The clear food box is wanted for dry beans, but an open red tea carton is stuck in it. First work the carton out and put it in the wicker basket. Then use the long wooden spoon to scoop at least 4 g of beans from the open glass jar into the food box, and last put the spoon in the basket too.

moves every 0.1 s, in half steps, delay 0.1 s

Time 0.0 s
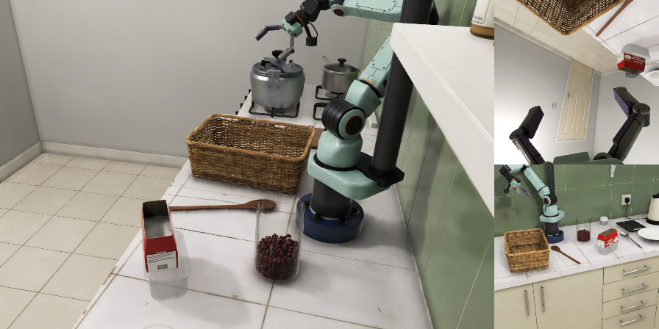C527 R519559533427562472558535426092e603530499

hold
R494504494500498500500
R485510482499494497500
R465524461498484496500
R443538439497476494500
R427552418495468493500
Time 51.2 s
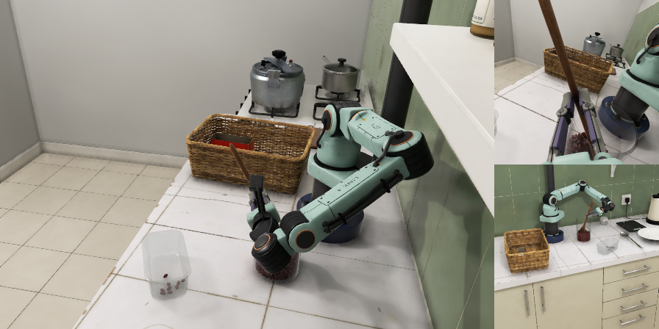C527 R513609426493511599588454511008e571571402

R502506501
hold
hold
hold
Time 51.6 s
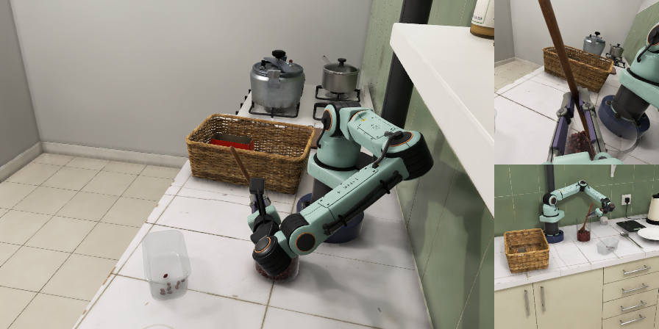C527 R513609426493511599588454511008e570572402

hold
hold
R498498499501500498500
R497494498500500496500
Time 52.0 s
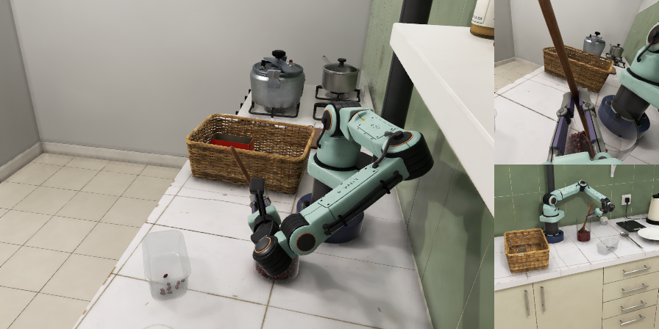C527 R513609426493511599588454511008e571572402

R490486497501500491500
R485480498501500487500
R480476498501500482500
R478476499502500480500
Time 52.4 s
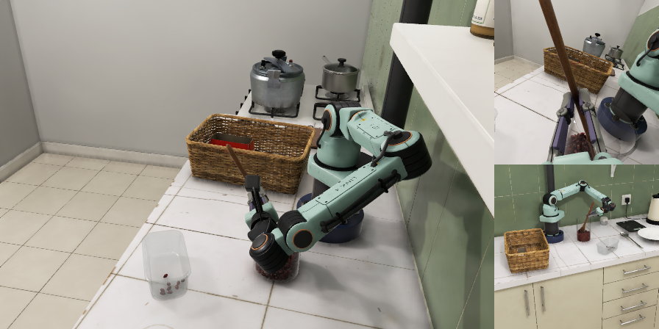C527 R511607426494511599585449511008e569571402

R475476499501500478500
R475478499501500478500
R473480498502500476500
R471482497502500476500
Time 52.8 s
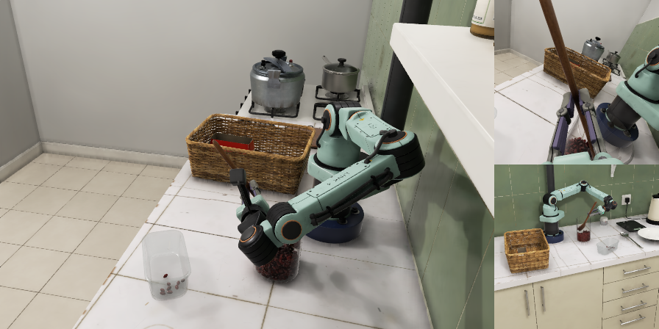C527 R507603426495511599579440511008e566571402

R470484499502500473500
R469486498502500473500
R469490498503500471500
R469494498503500471500
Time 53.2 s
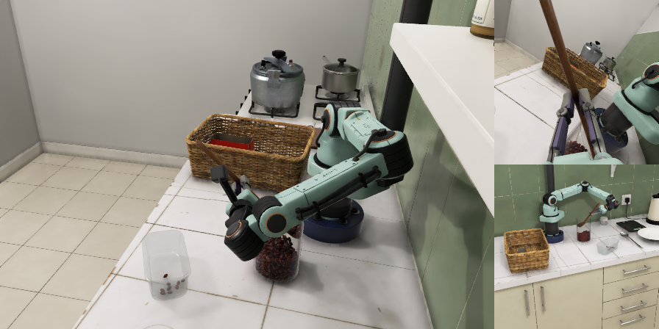C527 R502601426497511599570429510008e561571401

R470498499503500471500
R470500499503500471500
R473504498502500473500e459496504
R474506497502500473500
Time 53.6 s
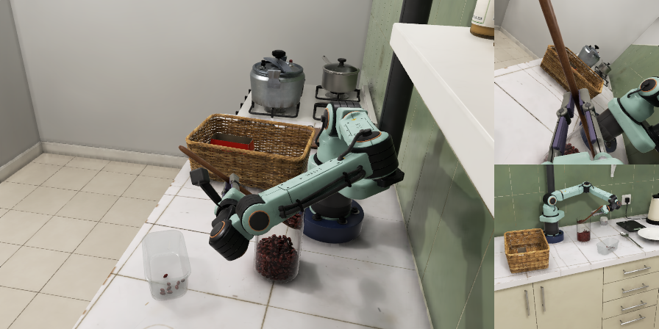C527 R498601425499510599558419509008e555572402

R476508498500500472500
R478510499501500470500
R479512500501500470500
R479516500503500471500
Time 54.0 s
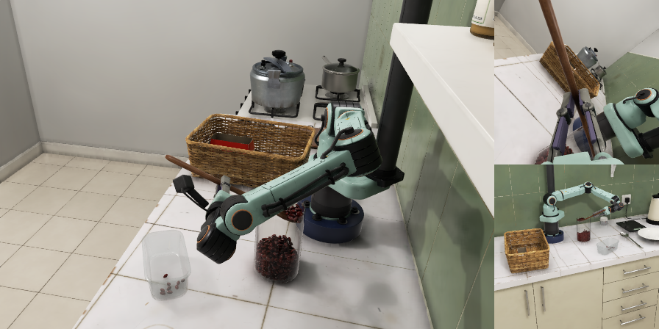C527 R494602425500510600545411509008e549571402

R479518500503500471500
R480518498502500473500
R482518499502500473500
R482520499502500473500
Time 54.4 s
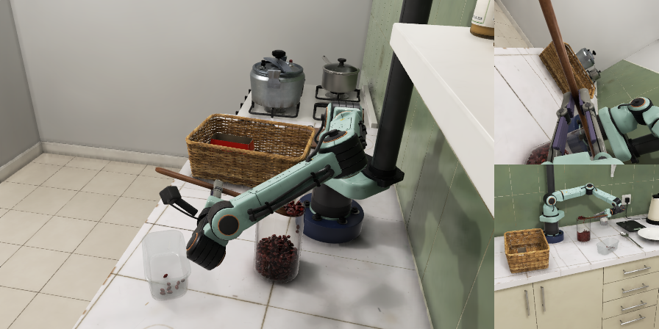C527 R491605425502509600531405508008e543573403

R482520499503500471500
R479522500503500471500
R482522499501500470500
R482524499503500471500
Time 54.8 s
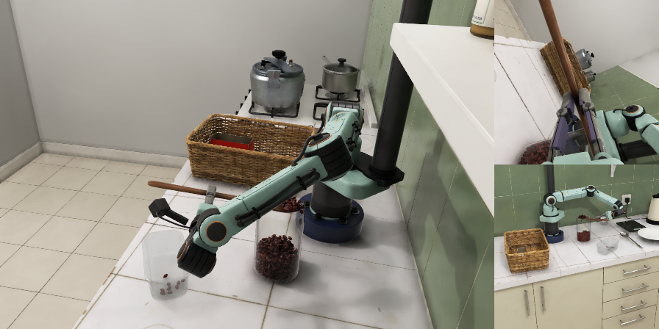C527 R488608425503507600516402507008e538575405

R484522500501500470500
R487522499502500473500e478522506
R488518500502500473500e484518504
R491514499501500475500e486518504
